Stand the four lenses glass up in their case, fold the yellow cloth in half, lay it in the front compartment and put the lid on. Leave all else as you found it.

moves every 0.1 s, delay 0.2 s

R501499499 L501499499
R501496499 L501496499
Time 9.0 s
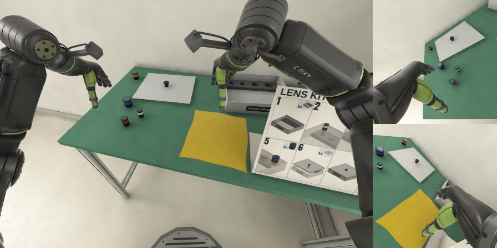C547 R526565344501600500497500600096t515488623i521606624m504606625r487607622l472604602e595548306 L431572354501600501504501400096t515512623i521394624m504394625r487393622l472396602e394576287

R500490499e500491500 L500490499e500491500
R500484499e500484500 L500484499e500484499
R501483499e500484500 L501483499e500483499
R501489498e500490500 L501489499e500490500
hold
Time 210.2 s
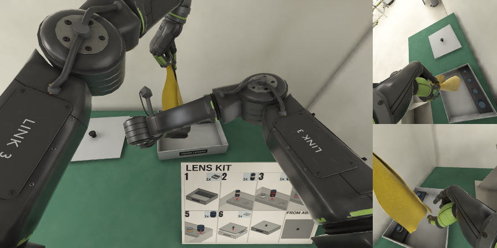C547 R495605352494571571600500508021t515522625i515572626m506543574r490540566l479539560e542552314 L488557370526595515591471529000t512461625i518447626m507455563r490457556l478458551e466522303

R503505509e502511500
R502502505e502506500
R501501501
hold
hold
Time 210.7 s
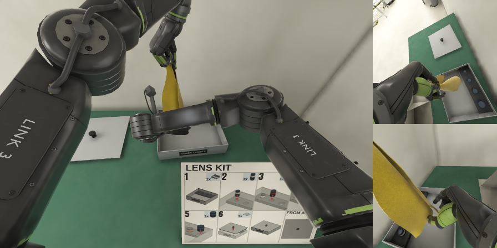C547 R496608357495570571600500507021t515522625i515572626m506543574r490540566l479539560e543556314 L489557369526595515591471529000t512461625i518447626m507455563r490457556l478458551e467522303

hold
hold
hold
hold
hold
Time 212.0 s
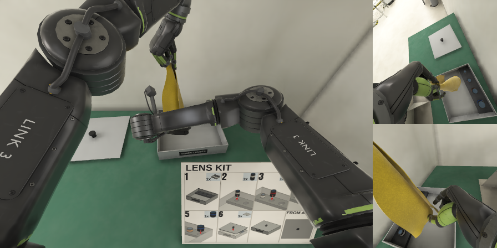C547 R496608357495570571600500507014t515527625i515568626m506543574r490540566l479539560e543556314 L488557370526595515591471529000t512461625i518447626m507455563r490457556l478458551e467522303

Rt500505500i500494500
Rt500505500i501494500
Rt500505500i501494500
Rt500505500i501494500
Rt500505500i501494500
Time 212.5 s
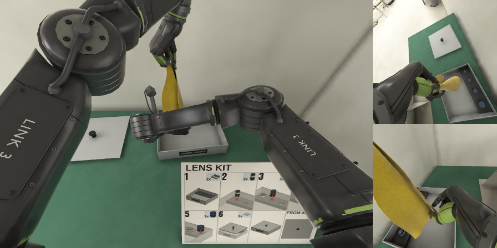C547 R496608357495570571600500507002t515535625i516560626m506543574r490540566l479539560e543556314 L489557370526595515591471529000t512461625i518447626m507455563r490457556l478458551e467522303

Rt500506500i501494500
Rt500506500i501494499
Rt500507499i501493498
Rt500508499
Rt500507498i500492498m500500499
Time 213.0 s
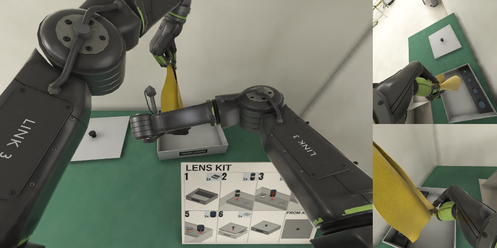C547 R496608357495570571600500507000t515539626i517555627m506543574r490540566l479539560e543556314 L489557370526595515591471529000t512461625i518447626m507455563r490457556l478458551e467522303

Rt501511495i501488496m500500497r500500498l500500498
Rt502517494i503483494r500500497l501500497
Ri503484494m500500497
Rm500500497r500500497l501501497
Rm500500497r500500497
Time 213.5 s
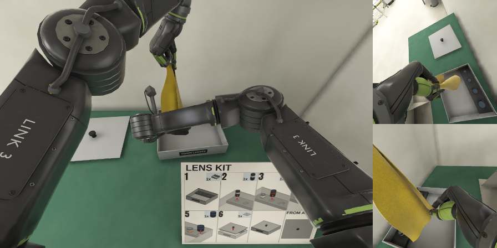C547 R496608357495570571600500507000t515539626i517551626m506543572r490540564l479539558e543556314 L489557370526595515591471529000t512461625i518447626m507455563r490457556l478458551e467522303

Rm500500497l500500498
Rm500500497r500500497l500500498
Rm500500497l500500498
Rm500500497r500501497l500501498
Rm500500497l500501498
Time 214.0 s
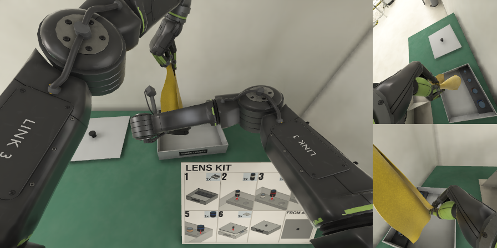C547 R496608357495570571600500507000t515540626i519551626m506543568r490540560l479540554e543556314 L488557370526595515591471529000t512461625i518447626m507455563r490457556l478458551e467522303

Rm500501498
Rm500501498r499501499
Rm500501499r499501499l500501499
Rm500501499
Rr500501499
R501498499500499500500
R505498499499497499500r500501499 L498500497501503501500
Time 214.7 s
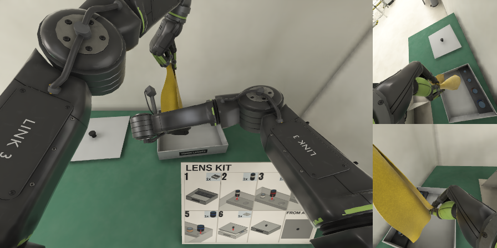C547 R496608357495570571600500507000t515540626i519551626m506545563r490542557l478542551e543556314 L488557370526595515591471529000t512461625i518447626m507455563r490457556l478458551e467522303

R508497500499495498500e512499502 L497500496501506502500
R509496500498494497500e514496502 L496499495501507501500e482495502
R511495500498493497500e514489502 L497499495501508501500e479496503
R511493501499492497500e514480501 L496498496502509502500e480496502
R512496501498491496500e514480501 L496502496502510502500e483500503
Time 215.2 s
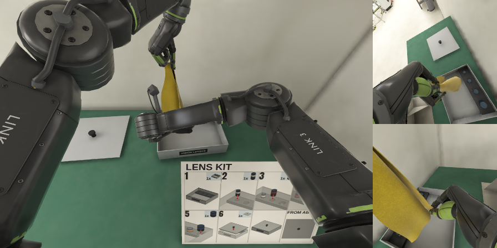C547 R498606357492572569599498514000t515540626i519551626m506545563r490543556l478542551e547554315 L487557369525596514593472522000t512461625i518447626m507455563r490457556l478458551e461519303

R513494501498491496500e517483500 L496500496502510502500e484498500
R514493501497490496500 L496499496502511502500e486494498
R514493501497490496500 L496499496502512502500
R514493501498490496500 L496501496502512502500
R514493501498489495500 L496501496502513502500
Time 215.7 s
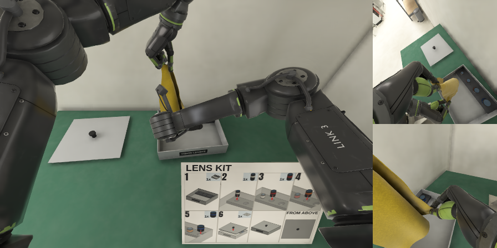C547 R506604358485576563594491533000t514540626i519551626m506545563r490543556l478542551e559544315 L485558367524596513597476500000t512461625i518447626m507455563r490457556l478458551e449516303

R514492501497488495500 L496501495502513502500
R514491502497487495500 L496502495503513502500
R514491502497487495500 L497503496503514503500
R514492502497487495500 L497503496503514503500
R512492501497489495500 L497502496502513502500
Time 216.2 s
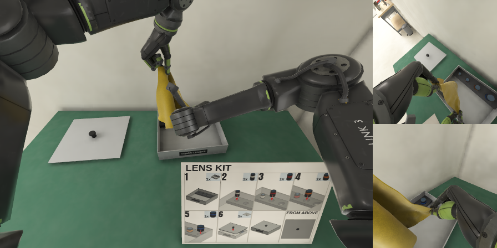C547 R513601359479580556585486551000t514541626i519551626m506545563r490543556l478542551e569538313 L483559366523597512595480478000t512461625i518447626m507455563r490457556l478458551e441514302

R507495500 L498501497
hold
R499499499500500500500 L499499499500500500500
hold
hold
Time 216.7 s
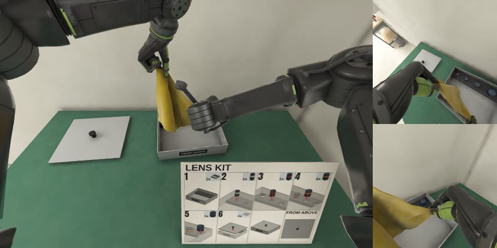C547 R517599360477584549575483564000t513541626i519551626m506545563r490543556l478542551e578534310 L482561365522597510591484461000t512461625i518447626m507455563r490457556l478458551e435514301

R500498499 L500499498
hold
hold
R500499499
hold
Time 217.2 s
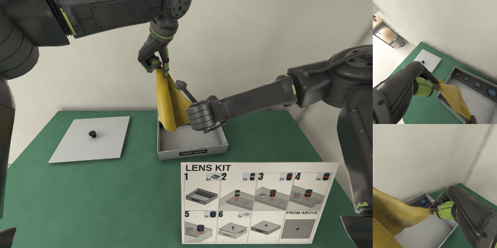C547 R517599360477584549575483564000t513541626i519551626m506545563r490543556l478542551e578534310 L482561365522597510591484461000t512461625i518447626m507455563r490457556l478458551e435514301

hold
hold
hold
hold
hold
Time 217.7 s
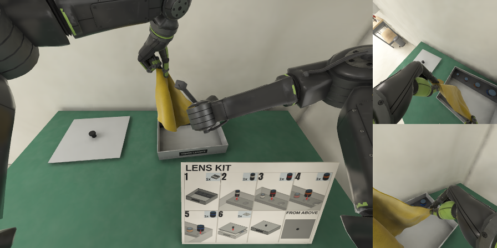C547 R517599360477584549575483564000t513541626i519551626m506545563r490543556l478542551e578534310 L482561365522597510591484461000t512461625i518447626m507455563r490457556l478458551e435514301

hold
hold
hold
hold
hold
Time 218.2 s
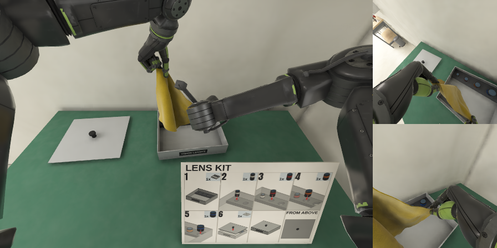C547 R517599360477584549575483564000t513541626i519551626m506545563r490543556l478542551e578534310 L482561365522597510591484461000t512461625i518447626m507455563r490457556l478458551e435514301

hold
hold
hold
hold
hold
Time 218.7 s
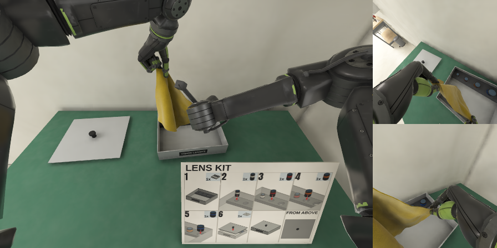C547 R517599360477584549575483564000t513541626i519551626m506545563r490543556l478542551e578534310 L482561365522597510591484461000t512461625i518447626m507455563r490457556l478458551e435514301

hold
hold
R503497500499497499500 L499500498501503501500
R506495501499494498500 L498502497501507501500e495498498
R507494501498492497500 L498503497501509501500
R508493501497491496500 L498503497502510502500
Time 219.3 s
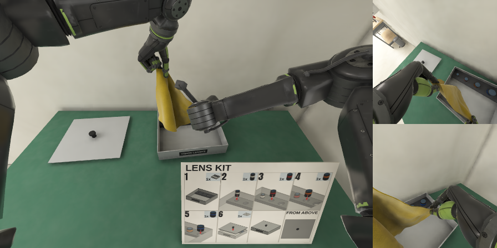C547 R518598360476584548573483566000t513541626i519551626m506545563r490543556l478542551e580533309 L482561365521597510590485458000t512461625i518447626m507455563r490457556l478458551e434513300

R509492502497490496500 L497504496502511502500
R510492502497489495500 L497505496502512502500
R510491502497488495500 L498506496502513503500
R510490502497487495500 L497507496502514503500
R510489502496487495500 L497507496502515503500
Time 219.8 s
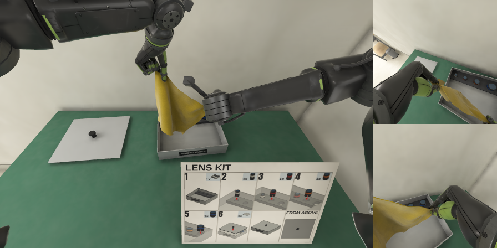C547 R523595361475589539558482580000t513541625i519551626m506545563r490543556l478542551e590529304 L481564364520598509579489440000t512461625i518447626m507455563r490457556l478458551e427514299

R510489502496487494500 L498507496502515503500
R509488503496486494500 L498507496502515503500
R508488503496486494500e511490488 L498508496502515503500e488503497
R508488503496486494500e508489489 L498509496502515502500e488503497
R507488502496487494500 L498508496502515502500
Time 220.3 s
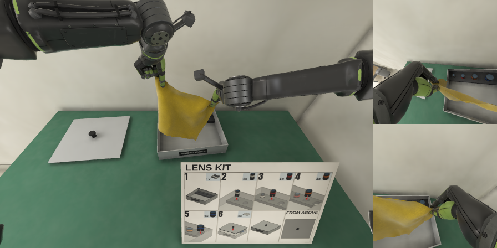C547 R528591363476593526536483592000t512542625i519551626m506545563r490543556l478542551e597525298 L480568362516598507562496422000t512461625i518447626m507455563r490457556l478458551e421516298

R506488502496487495500 L499508496502515503500
R505488502496487495500 L499509496502514503500
R505488502497488495500 L499509496502513502500
R504489502497488495500 L499508497502513502500
R503490501497489495500 L499506497502512502500
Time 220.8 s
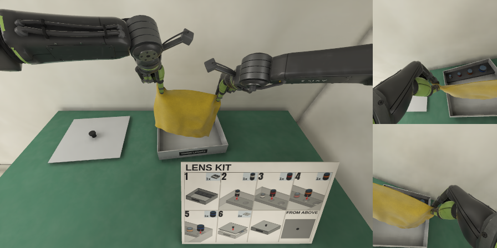C547 R532585364482598512508489599000t512542625i519551626m506545563r490543556l478542551e602520292 L479574360512599507535502406000t512461625i518447626m507455563r490457556l478458551e413519297

R502490501498491496500 L500506497501510502500
R502491501498492497500 L500506497501509502500
R502493500498493497500 L500504497501507501500
L499502498501504501500
R500498499
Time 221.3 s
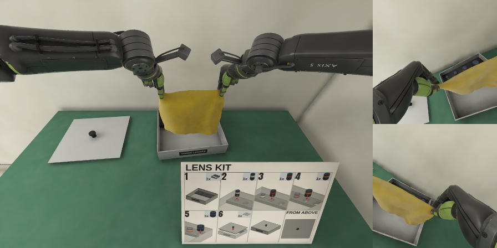C547 R534580365488599504489494599000t511542625i519551626m506545563r490543556l478542551e602519291 L479578359510599507515505401000t512461625i518447626m507455563r490457556l478458551e409522296

L499499498500500500500
hold
hold
hold
hold
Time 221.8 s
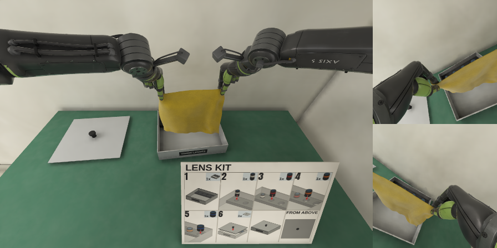C547 R534580365489599504487495599000t511542625i519551626m506545563r490543556l478542551e602519291 L479578359510599507513506401000t512461625i518447626m507455563r490457556l478458551e409522296

hold
hold
hold
hold
hold
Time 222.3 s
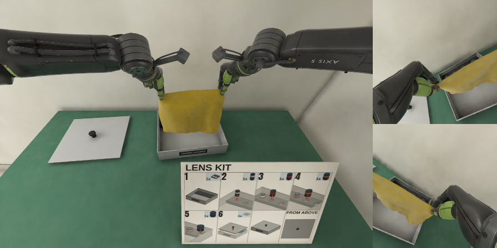C547 R534580365489599504487495599000t511542625i519551626m506545563r490543556l478542551e602519291 L479578359510599507513506401000t512461625i518447626m507455563r490457556l478458551e409522296

hold
hold
hold
hold
hold
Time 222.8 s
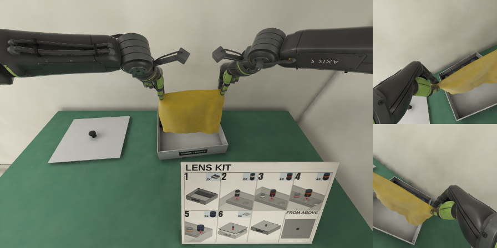C547 R534580365489599504487495599000t511542625i519551626m506545563r490543556l478542551e602519291 L479578359510599507513506401000t512461625i518447626m507455563r490457556l478458551e409522296

hold
hold
hold
hold
hold
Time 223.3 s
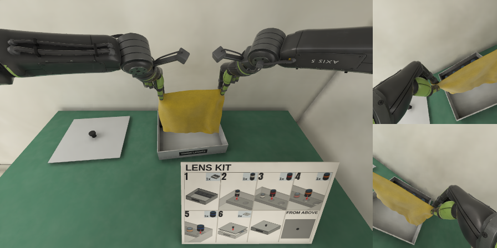C547 R534580365489599504487495599000t511542625i519551626m506545563r490543556l478542551e602519291 L479578359510599507513506401000t512461625i518447626m507455563r490457556l478458551e409522296

hold
R501503490499500499500 L501503491499500501500e502497500
R502508482498500498500 L502507483498500501500
R502510477498500497500 L504509478497500502500
R501510476498500497500e503497496 L504510476497500502500
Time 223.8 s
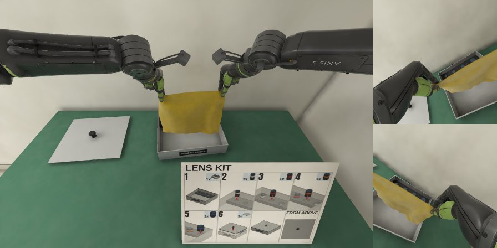C547 R535581363490599503487496599000t511542625i519551626m506545563r490543556l478542551e602519291 L480580357509599506513505401000t512461625i518447626m507455563r490457556l478458551e409521295

R501511478498501497500e503497496 L504511477497500502500
R501512480e502500498 L503512481497499502500
R501513485499500498500 L502513486
R500513491 L501513491
R500515496 L500514496
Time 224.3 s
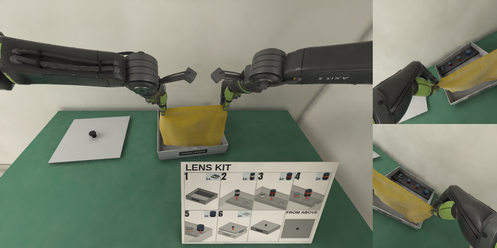C547 R536588351495600500488499599000t511542625i519551626m506545563r490543556l478542551e605518289 L482587345506600501514500401000t512461625i518447626m507455563r490457556l478458551e411522297

R499514500 L499514500
R498512505 L499513505
R498511510 L498511510
R498510513 L497509513e504506504
R497508514 L497508514e505505504
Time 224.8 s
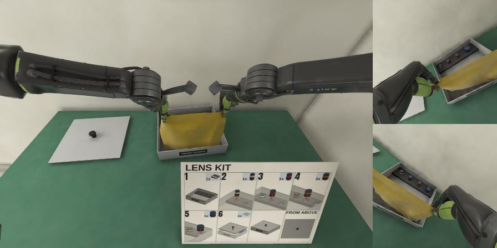C547 R536596353495600499488500599000t511542625i519551626m506545563r490543556l478542551e604522292 L482595347506600500514500401000t512461625i518447626m507455563r490457556l478458551e411526299

R497508516 L497509516e503507504
R497509518 L497510518
R497510519 L496510519
R497510520 L496510520
R496511520 L496512520
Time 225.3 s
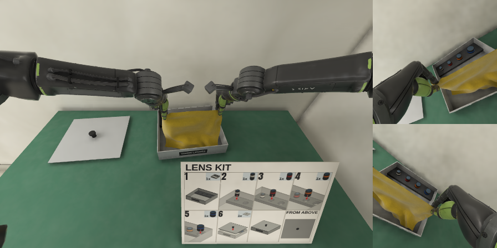C547 R534601361495600499488500599000t511542625i519551626m506545563r490543556l478542551e600525296 L481600356505600500514499401000t512461625i518447626m507455563r490457556l478458551e413528301

R497513521 L497514520
R497515521e485511513 L497515520
R497517521e484512513 L497516521
R497517521e484513512 L496517521
R497517520 L496518520
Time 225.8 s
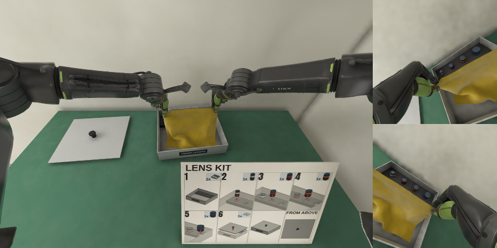C547 R533610373495600499488501599000t511542625i519551626m506545563r490543556l478542551e593530302 L479608368505600500514499401000t512461625i518447626m507455563r490457556l478458551e416535304

R497517520501500501500 L496518520
R497516520 L497517519e514513507
R497515518 L497515517
R498512514 L497511514
R499506507 L498506508
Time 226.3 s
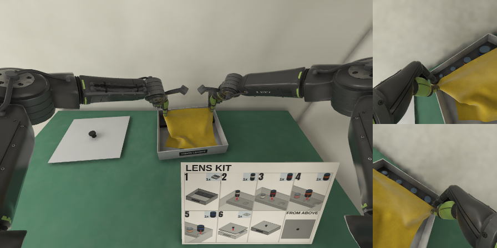C547 R531620385495600499487500599000t511542625i519551626m506545563r490543556l478542551e585538308 L477618379506600500514499401000t512461625i518447626m507455563r490457556l478458551e421543307

hold
hold
hold
hold
hold
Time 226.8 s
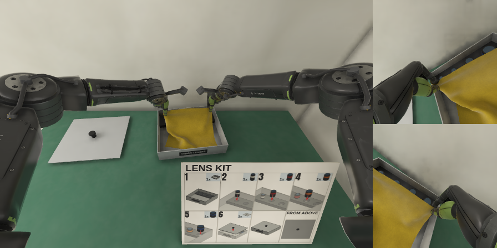C547 R531622388495600499488500599000t511542625i519551626m506545563r490543556l478542551e582542310 L477621382506600500514500401000t512461625i518447626m507455563r490457556l478458551e424546308

L499499499
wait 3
R499498504 L498498504
R498498509 L498498509
R498498511 L498499511
R498498511 L498499511
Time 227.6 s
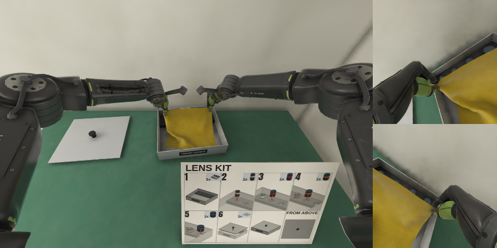C547 R531622389495600500488500599000t511542625i519551626m506545563r490543556l478542551e581542310 L476620384506600501514500401000t512461625i518447626m507455563r490457556l478458551e424546308

R498497511 L498498511
R498497510 L499497511501501501500
R499498510 L499497511
R498498509500501500500 L498498509
R499498505 L499499505
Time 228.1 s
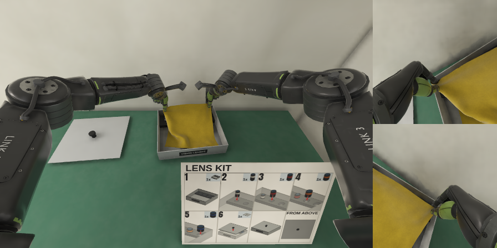C547 R530622397495600499488500599000t511542625i519551626m506545563r490543556l478542551e575547312 L476620391505600501513500401000t512461625i518447626m507455563r490457556l478458551e429549309

R499498500500500500500
R500498498
L499498498
hold
hold
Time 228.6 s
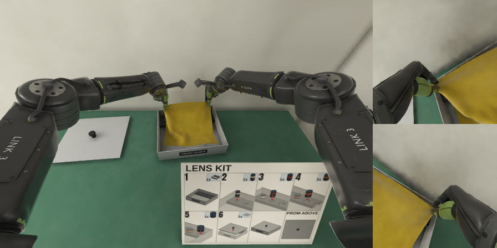C547 R530621399495600499488500599000t511542625i519551626m506545563r490543556l478542551e573548313 L476620393505600501513500401000t512461625i518447626m507455563r490457556l478458551e430550310

hold
R500493491 L500494491500496499500
R501488484 L501488484501493497500
R503484480 L502484480501491496500e490485496
R503484478 L502484478501490496500e493484497
R503483478 L502484478501490496500
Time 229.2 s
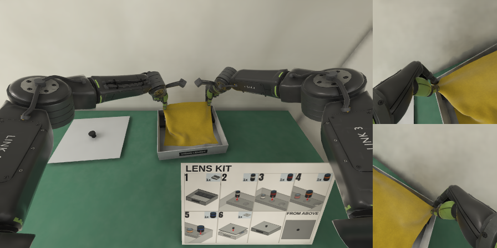C547 R530618395495600499488500599000t511542625i519551626m506545563r490543556l478542551e578542311 L476617389508600502520501402000t512461625i518447626m507455563r490457556l478458551e426545308

R503484478500499500500 L502484478500490496500
R502485479e511483492 L502484478501490496500
R502485479e510484492 L502484478501490495500
R502484478 L502485478502490495500
R502484477 L502485478502489495500
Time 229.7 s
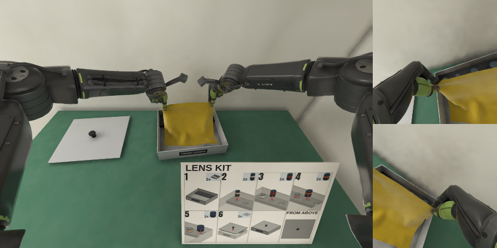C547 R531610384494600500487499599000t511542625i519551626m506545563r490543556l478542551e586532306 L477608378515599507539501408000t512461625i518447626m507455563r490457556l478458551e420538306

R503485477 L502485477502489496500
R503486478 L503485478502490496500
R502487480 L502487480502491496500
R501488484 L501489483502492496500e498492497
R500493490 L501493490
